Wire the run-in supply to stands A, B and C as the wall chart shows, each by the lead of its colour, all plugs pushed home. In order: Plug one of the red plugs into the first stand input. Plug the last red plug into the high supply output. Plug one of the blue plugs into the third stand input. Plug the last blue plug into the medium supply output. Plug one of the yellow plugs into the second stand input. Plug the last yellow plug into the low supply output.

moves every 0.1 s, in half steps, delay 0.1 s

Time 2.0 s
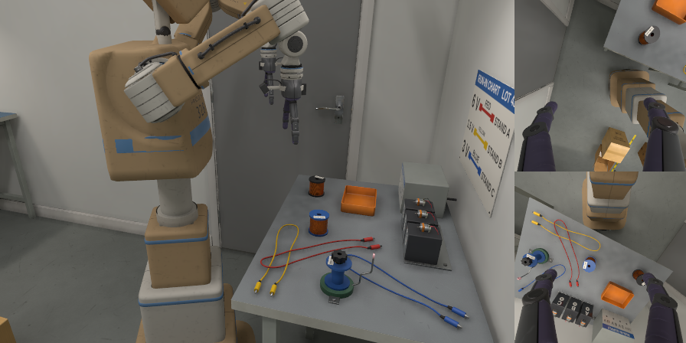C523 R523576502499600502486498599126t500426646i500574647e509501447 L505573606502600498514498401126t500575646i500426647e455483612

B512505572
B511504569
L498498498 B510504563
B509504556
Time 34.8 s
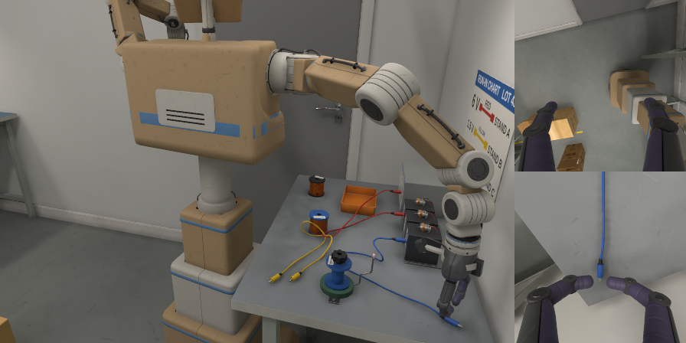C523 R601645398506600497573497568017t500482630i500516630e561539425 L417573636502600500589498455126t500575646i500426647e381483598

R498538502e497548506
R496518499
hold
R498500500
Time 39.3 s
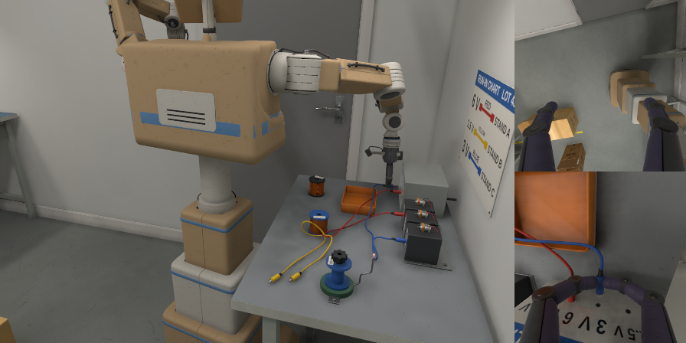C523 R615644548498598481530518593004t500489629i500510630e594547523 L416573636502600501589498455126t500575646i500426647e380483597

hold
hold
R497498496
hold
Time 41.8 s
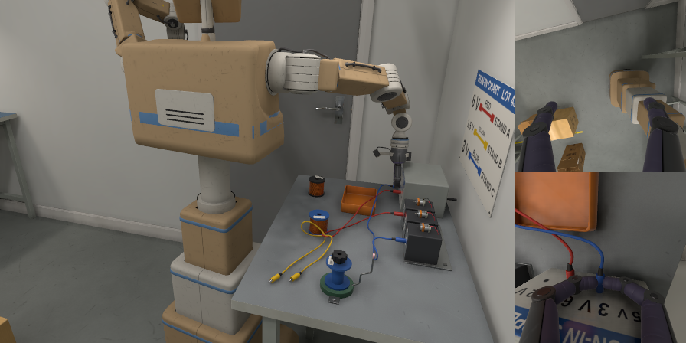C523 R622644545498598481530518594005t500489629i500510630e593548524 L416573636502600500589498455126t500575646i500426647e381483597

R494486499t500495500i500504500
R490474501
R479456493502506500500t500499500i500502500
R466442479502516500500t500500501e525452449
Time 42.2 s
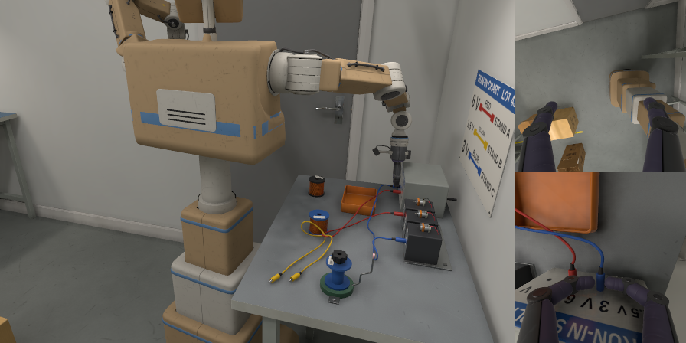C523 R621642546498598481530519594013t500484629i500514630e594546523 L417573636502600500589498455126t500575646i500426647e380483597

R450446449506528499500t500500501i500501501e536448408
R436458421508538499500t500499501i500501501e534458377
R432466404508546499500e520476365
R435472397508550499500i500501500
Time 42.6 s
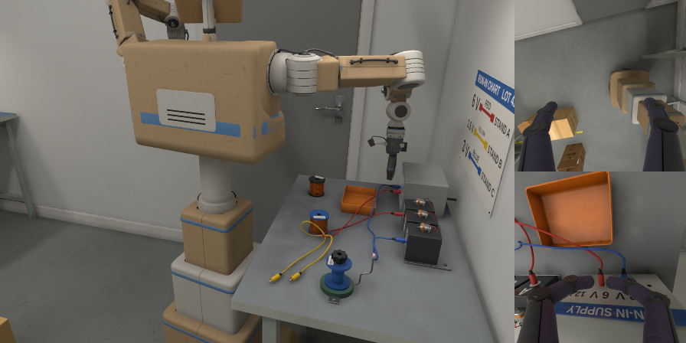C523 R611631536497599486547514587015t500484630i500515630e601536503 L416573636502600500589498455126t500575646i500426647e380483597

R441478393506552499500
R446486390506552497500
R452492387506554497500
R459498386506556497500
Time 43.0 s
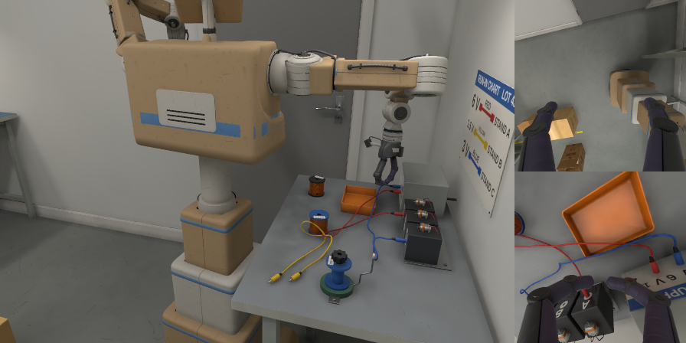C523 R599627514496600494576507564016t500483630i500516630e599537471 L417573636502600500589498455126t500575646i500426647e380483597

R463502384505554495500e432502376
R463504382503554492500e420472387 Le503500504
R464500388501544494500e418448404
R465494397501534494500
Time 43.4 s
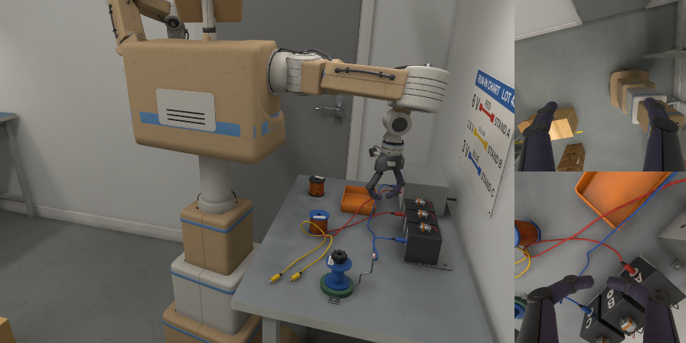C523 R591628489499600499596501529016t500483630i500516630e584538443 L417573636502600500589498455126t500575646i500426647e380483598

R467492413501520496500
R469492429500510498500
R479494459
hold
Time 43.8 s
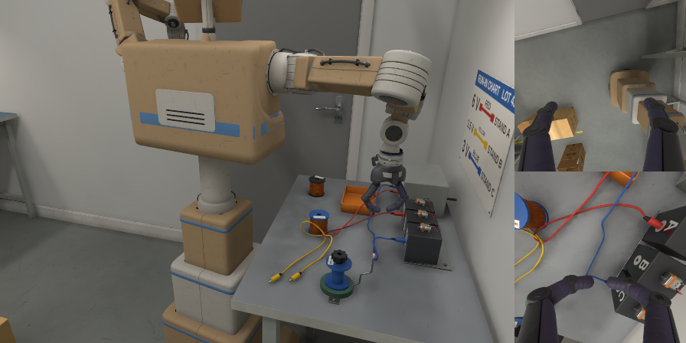C523 R585627470502600500599498512016t500483630i500516630e567530429 L416573636502600500589498455126t500575646i500426647e381483598

hold
hold
hold
hold
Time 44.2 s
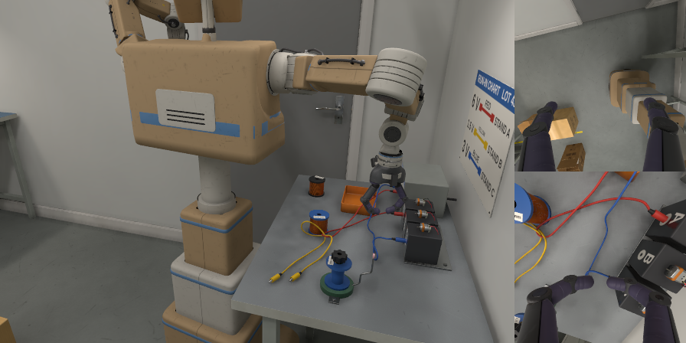C523 R584627468502600500599498512016t500483630i500516630e565530428 L417573636502600500589498455126t500575646i500426647e381483598

B501502498
B504507488
B508514472
B513522457
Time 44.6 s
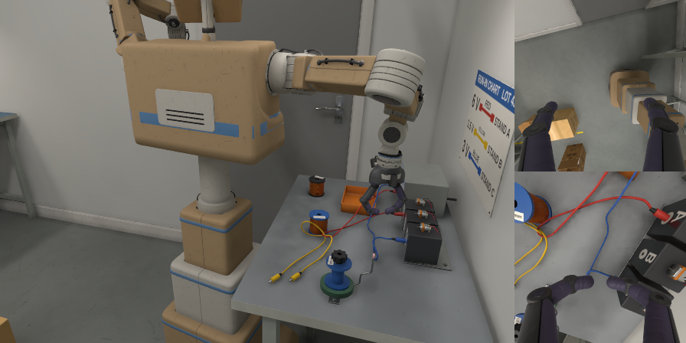C523 R583627468502600500599498512016t500483630i500516630e563530427 L417573636502600501589499454126t500575646i500426647e381483600

B517529445
R496496503 B520534436
B522536430
B523537427
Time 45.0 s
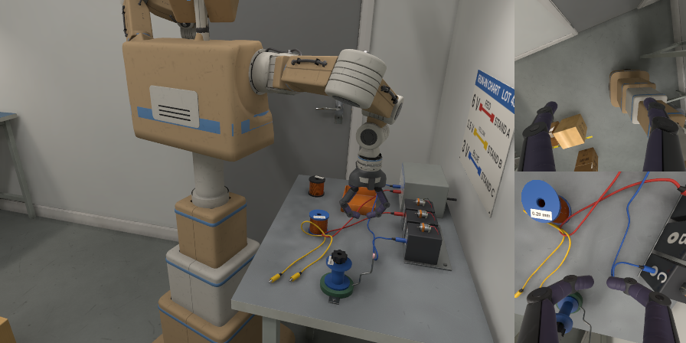C523 R566627461502600499600498496016t500483630i500516630e541530425 L429573655502600500580498441126t500575646i500426647e387483623

B522535430
B519531439
B515527449
B511521461
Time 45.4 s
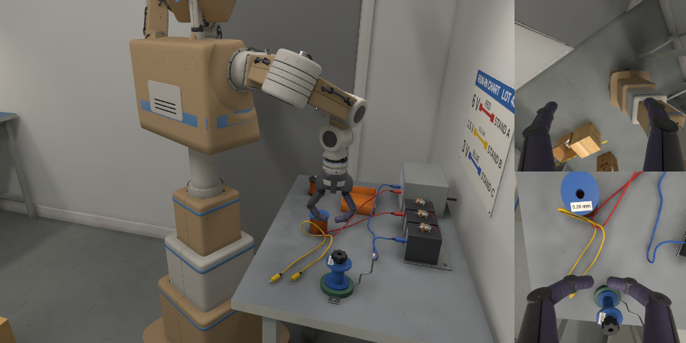C523 R544627457502600499597498476016t500483630i500516630e512530426 L449573674502600499567498426126t500575646i500426647e402483651

B507512477
hold
hold
hold
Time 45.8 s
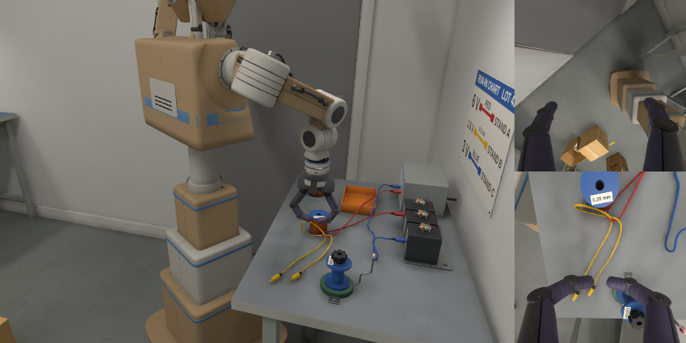C523 R535626457502600499595498468016t500483630i500516630e501530428 L457573681502600499561498421126t500575646i500426647e409483661

hold
hold
R482502484498508500500t500498500i500502500
R463510463498516500500
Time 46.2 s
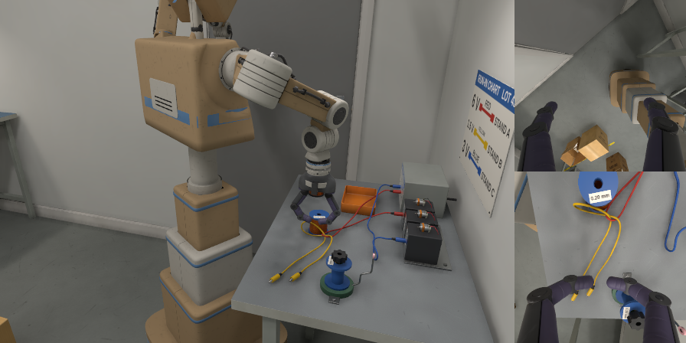C523 R536627456502600499595498468016t500483630i500516630e501530428 L458573680502600500561498421126t500575646i500426647e409483661

R439524445498532502500t500498500i500502500
R428538436496546503500
R446544432494550503500e471494502
R474544436494544503500e510490499
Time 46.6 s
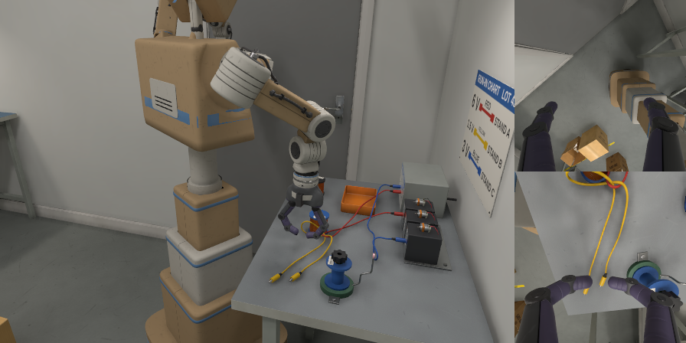C523 R525632446500600496585498448020t500481630i500518630e489530428 L457573680502600500561498421126t500575646i500426647e408483661

R496544455496528501500
R505542474
R505526491498504500500
hold
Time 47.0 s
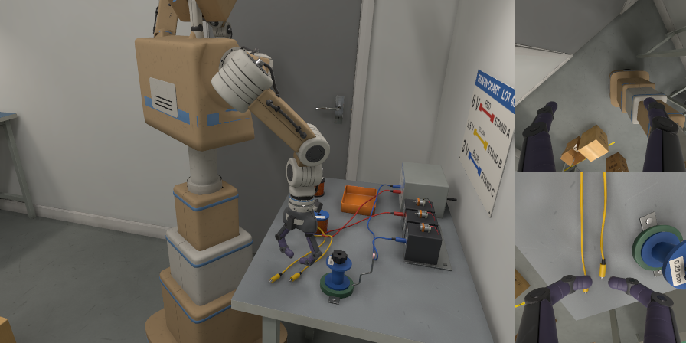C523 R522642436497600494572498430021t500481630i500518630e492532428 L458573680502600499561498421126t500575646i500426647e409483661

hold
hold
hold
hold
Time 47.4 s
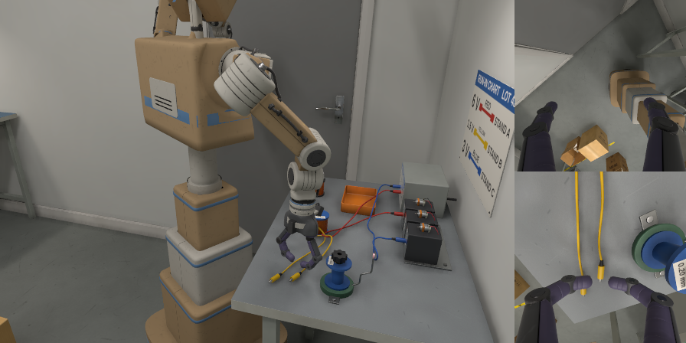C523 R523643436497600493571497430021t500481630i500518630e493532428 L458573680502600500561498421126t500575646i500426647e409483661

R496524497500502500500
R495546495500506500500
R495548495
R496536497
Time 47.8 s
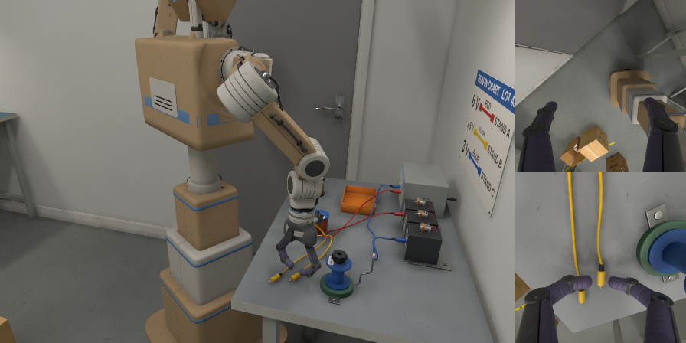C523 R522650435497600494569498428021t500481630i500518630e494536428 L458573680502600500561498421126t500575646i500426647e409483661

R498518500
hold
hold
hold
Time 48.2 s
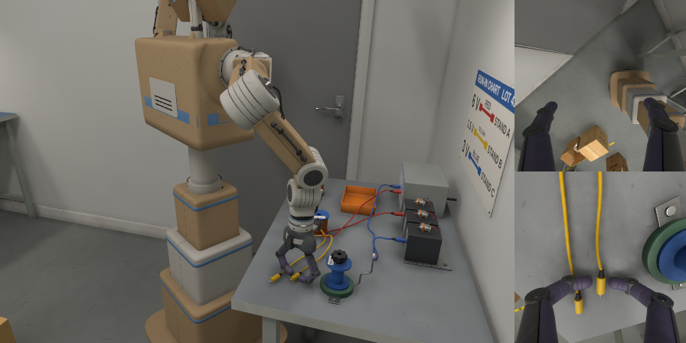C523 R522654435497600493569497428020t500481629i500518630e495540428 L458573680502600500561498421126t500575646i500426647e409483661

hold
Rt500505501i500496501
hold
Ri500495500
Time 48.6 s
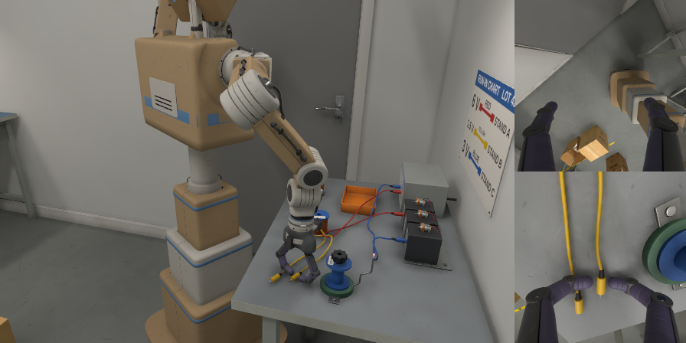C523 R522654435497600493569497428017t500484630i500517630e495540428 L458573680502600500561498421126t500575646i500426647e409483661

Rt500503500i500495500
Rt500503500i500495500
Ri500498500
Rt500502497i500493496
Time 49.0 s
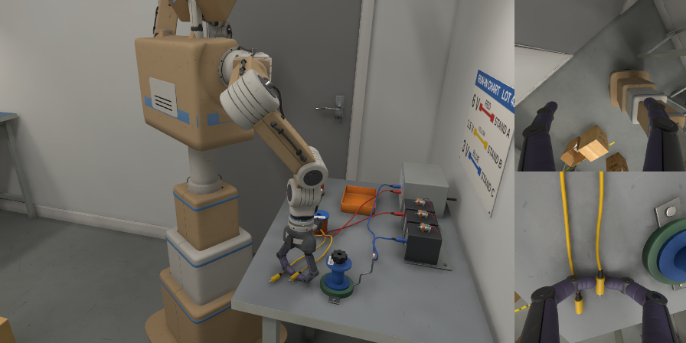C523 R522654435497600493569497428009t500487630i500513631e495540428 L458573680502600500561498421126t500575646i500426647e409483661

Rt500508494i500484490
Rt500513490i500477483
Ri500479485
R496488503500498500500t500515491i500479486
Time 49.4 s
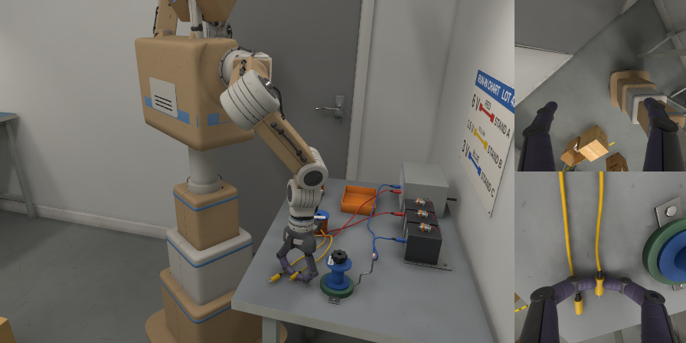C523 R522654435497600493569498428005t500488628i500510628e495540428 L458573680502600500561498421126t500575646i500426647e409483661

R494466511500492500500
R494444527502478500500
R497432552502454498500
R509430568500434498500e510458503
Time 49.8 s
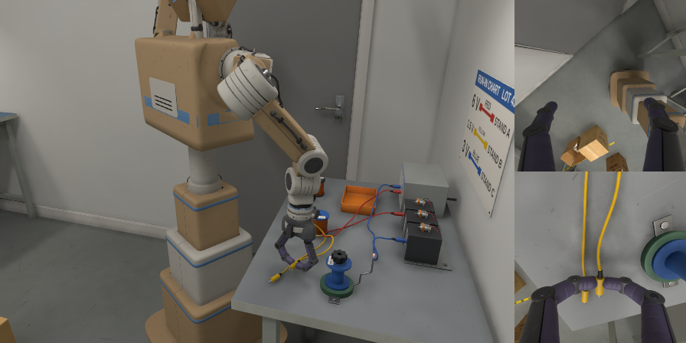C523 R522646439498600494577498437005t500489629i500510629e494535428 L458573680502600500561499421126t500575646i500426647e409483661

R531434571500424500500
R556442564502422500500
R581452557502422500500
R596460553502424500500e589506512
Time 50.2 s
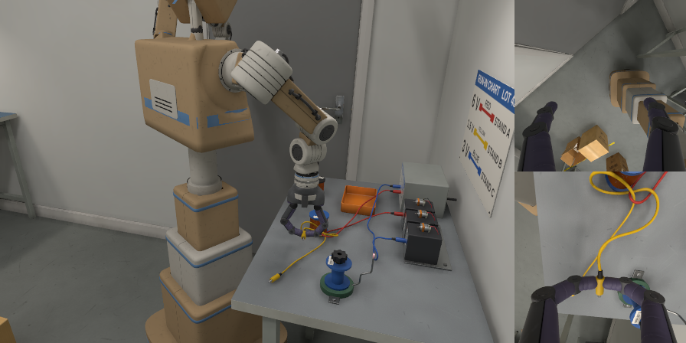C523 R529634452502600494598497479005t500489629i500510629e501527428 L457573680502600500561498421126t500575646i500426647e409483661

R604466550500428500500e591516516
R607474546500430500500e590522522
R607486546500430500500e591526530
R609498547500430500500e588530534
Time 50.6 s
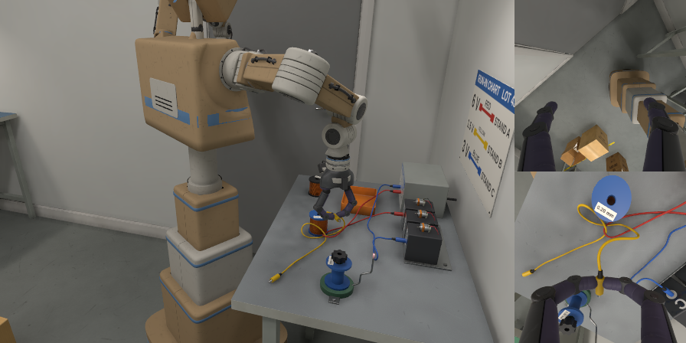C523 R551627462504600496595498533005t500489629i500510629e520529432 L458573680502600500561498421126t500575646i500426647e409483661

R605512544500434500500
R603522544500434498500
R601534544500434498500
R593540541500440498500
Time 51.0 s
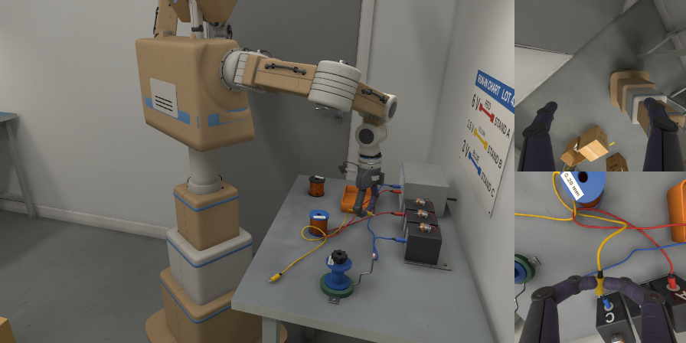C523 R574630473504600499567498574005t500489629i500510629e538536441 L458573680502600500561498421126t500575646i500426647e408483661

R580544533500450498500
R560544520500464498500
R541540509498478498500
R522530503498488498500
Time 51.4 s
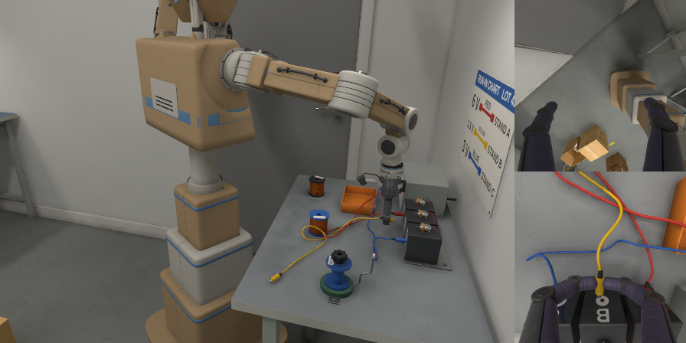C523 R593641481504600502534497594005t500489629i500510629e551543453 L458573680502600500561498421126t500575646i500426647e408483661

R508514499
hold
hold
hold
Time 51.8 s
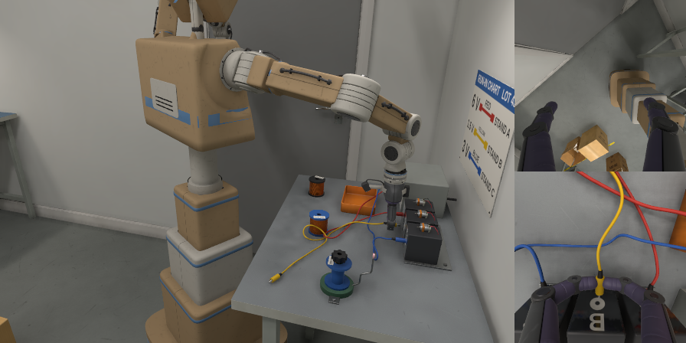C523 R595644481504600501530497595005t500489629i500510629e554545457 L458573680502600500561498421126t500575646i500426647e408483661

hold
R503498496500500498500
R507498493
R511498491
R513496494
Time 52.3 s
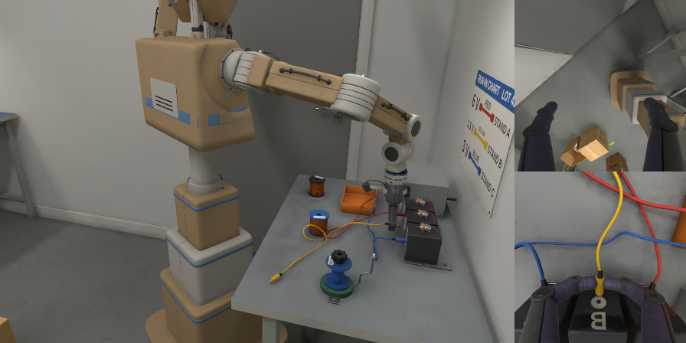C523 R596644480505600501530497595005t500489629i500510629e554545456 L458573680502600500561498421126t500575646i500426647e408483661

R515496494
R515496494498502498500
R517496492498502498500
R517496492
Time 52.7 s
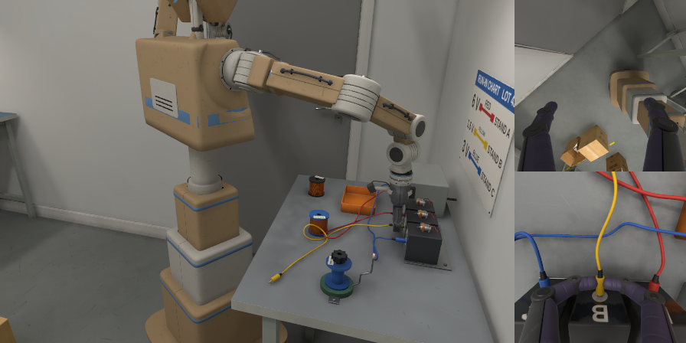C523 R599644479505600501530497595005t500489629i500510629e555546458 L457573680502600500561498421126t500575646i500426647e408483661

R515496494
hold
hold
R511496493
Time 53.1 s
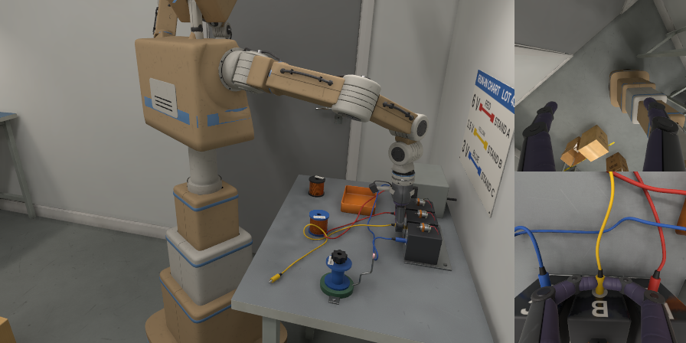C523 R600644478505600501530498595005t500489629i500510629e555546459 L457573680502600499561498421126t500575646i500426647e408483661

hold
Ri500478485
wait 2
R503498496t500507496i500488493
R494498497t500501500i500499500
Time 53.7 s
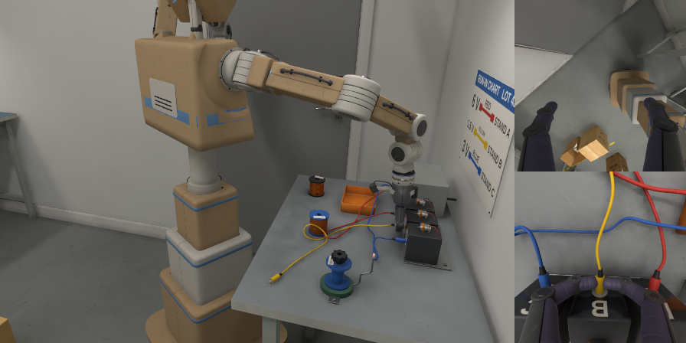C523 R600644478505600501530498595005t500489629i500510629e556546459 L457573680502600499561498421126t500575646i500426647e409483661

R494498497t500498500i500502500
R494496499t500496500i500503500
R494486499i500502499
R488472498
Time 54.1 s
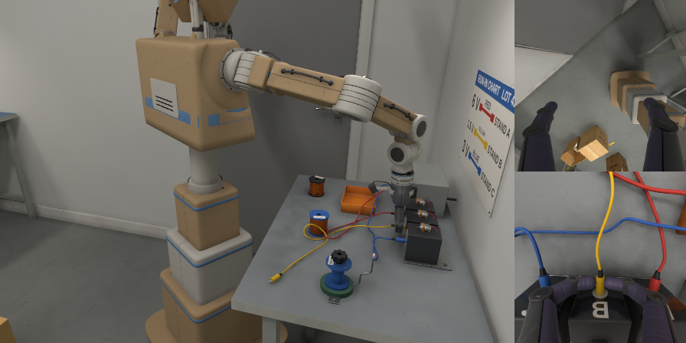C523 R600644478506600501531497595011t500486629i500513630e555546458 L458573680502600500561499421126t500575646i500426647e408483661

R469456494500510500500i500502500
R445446487500524500500t500499500i500502501
R417454473500544500500
R394468462502562500500t500499501
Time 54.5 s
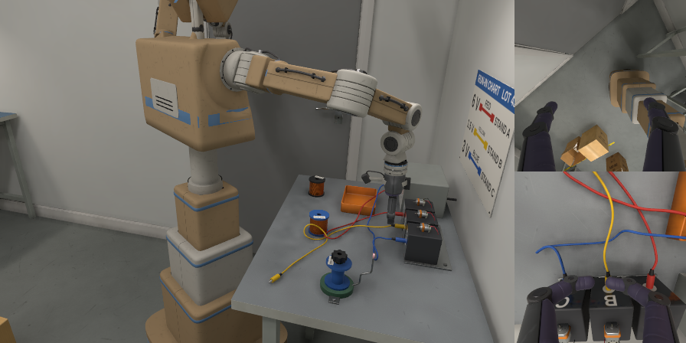C523 R592635476506600500542497591014t500484629i500515630e550542452 L458573680502600500561499421126t500575646i500426647e408483661

R385476455502570500500i500501501
R379482452500574502500e421468443
R381490452500574502500e418474451
R384494450502574502500e415474458
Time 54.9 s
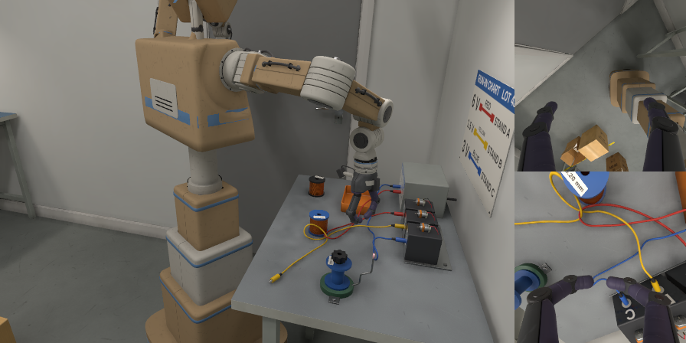C523 R568631466506600497581497558016t500483630i500516631e534534438 L457573680502600500561498421126t500575646i500426647e408483661

R380498446502576500500e408470466
R382500444500574500500e407468474
R384502444500574502500e402474479
R387506443502576502500e397480486
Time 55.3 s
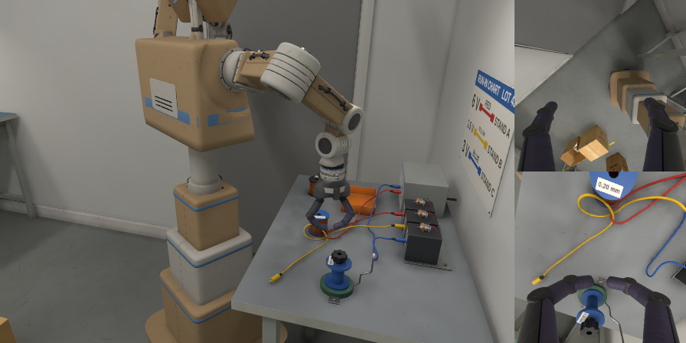C523 R543631454504600494600496507016t500483630i500516631e515528431 L458573680502600500561498421126t500575646i500426647e408483661

R389516441502578500500e396486494
R393522441500574500500e409486502
R402530445500568502500e445480505
R418534449500560502500e477480505
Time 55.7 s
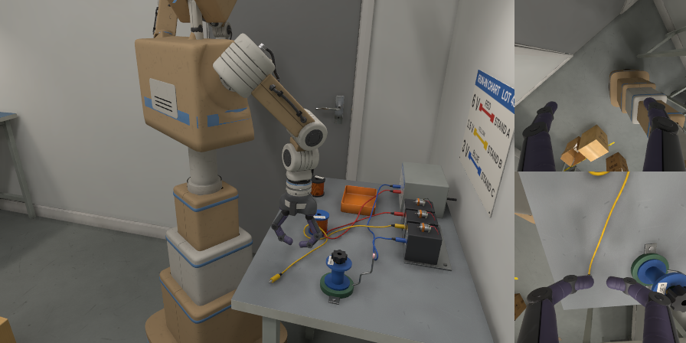C523 R520635441500600493588497452016t500483630i500516631e493524429 L457573680502600500561498421126t500575646i500426647e409483661

R441538460500544500500e496496501
R463538473500526500500e496518497
R483522490500510500500e496518497
R492506497e502504498
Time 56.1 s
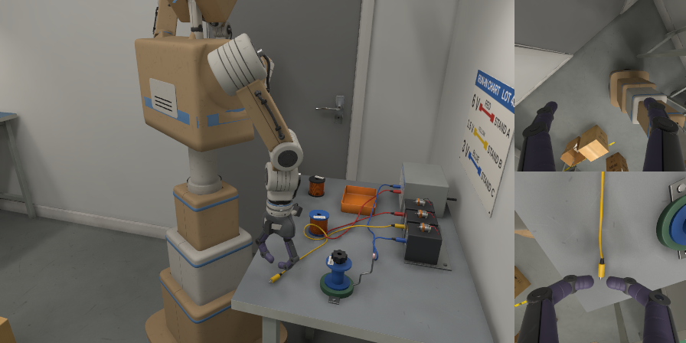C523 R509643434498600494572498430016t500483630i500516631e490523429 L457573680502600500561498421126t500575646i500426647e409483661

Re500502500
hold
hold
hold
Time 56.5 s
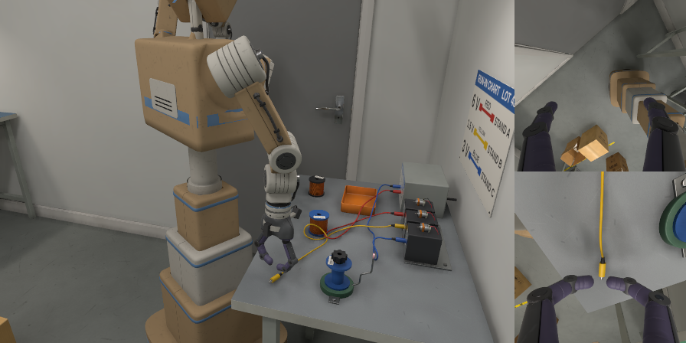C523 R509644434497600494571497430016t500483630i500516631e489524429 L458573680502600500561498421126t500575646i500426647e409483661

hold
R504522499500504500500t500498500i500503500
R508544499
R508546501500504500500i500502500
R502534500t500499500
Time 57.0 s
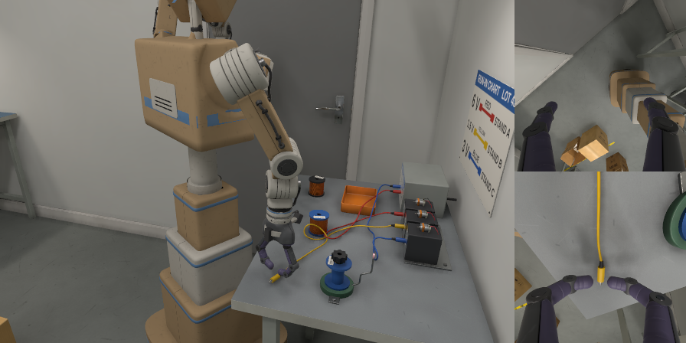C523 R509649434497600494570498428019t500482630i500518631e491529428 L457573680502600500561498421126t500575646i500426647e409483661

R498518500
hold
hold
hold
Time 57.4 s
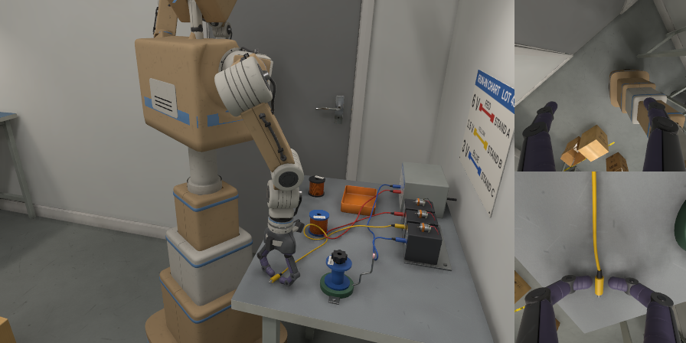C523 R510654433497600494569497428020t500481630i500518630e492533428 L458573680502600500561498421126t500575646i500426647e409483661

Rt500505501i500496501
hold
Ri500495500
Rt500503500i500495500
Rt500503500i500495500
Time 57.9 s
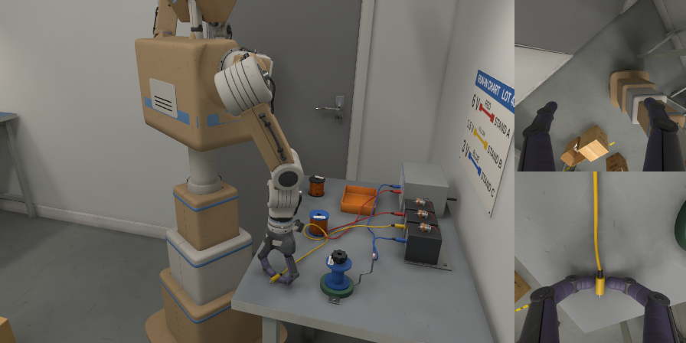C523 R510654434497600494569497428012t500486630i500515630e492533428 L457573680502600500561498421126t500575646i500426647e409483661

Ri500498500
Rt500503497i500492495
R500496500500498500500t500509493i500483489
R506472503500490500500t500513490i500477483
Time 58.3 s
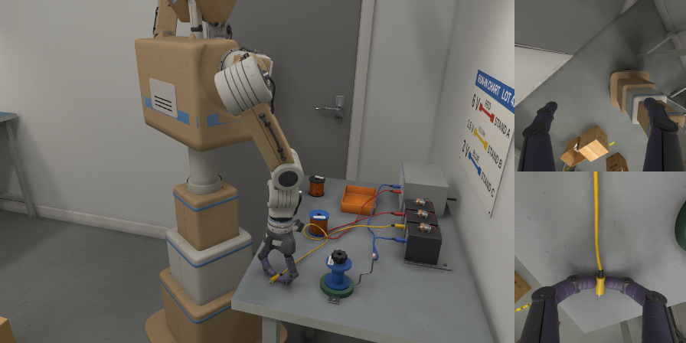C523 R510654434497600494569498428008t500488630i500512630e492533428 L457573680502600500561498421126t500575646i500426647e409483661

R515446508500480500500i500479486
R534434521500456502500t500514491i500478486
R550434533500434502500
R559438540502422502500
